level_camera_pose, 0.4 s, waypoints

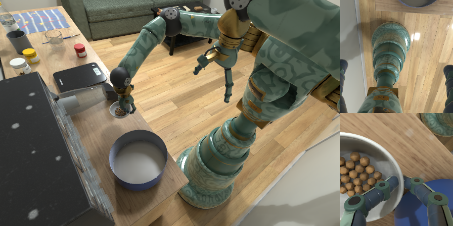R -96 547 417, 9 100 -2, 98 -9 -19, 0, tips 0 -3 95, 0 6 96. L 120 243 278, 0 100 0, -58 0 81, 83, tips 0 50 96, 0 -49 97. Camera 1436, 10 78 61, 99 -12 0
R476637354509600498598491481000t500500500i500500500 L530561319500600500442500581083t500500500i500500500

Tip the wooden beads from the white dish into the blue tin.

R484625339509600497597491475000t500523481i500466465
